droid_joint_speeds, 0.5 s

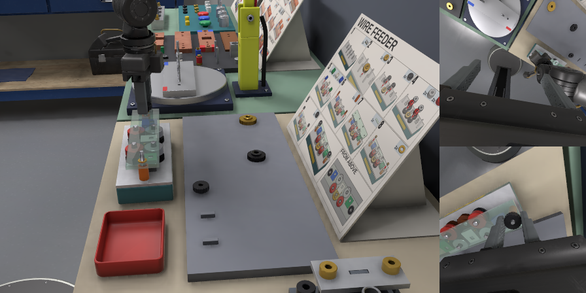R joints 86 22 -111 119 -72 -14 -146, 405 -157 98, 0 0 -100, 48 88 0, 29. L joints 143 -4 -120 95 -49 49 -167, 457 -10 447, 0 0 -100, 0 -100 0, 110. Torso joints 858. Camera 196 -1110 504, 33 82 -47, 93 -38 -2

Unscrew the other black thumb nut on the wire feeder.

[0.02, -0.01, -0.04, 0.00, 0.04, 0.00, -0.02, 0.77, -0.01, 0.00, 0.00, 0.01, 0.00, -0.01, 0.01, 0.00, 0.005]
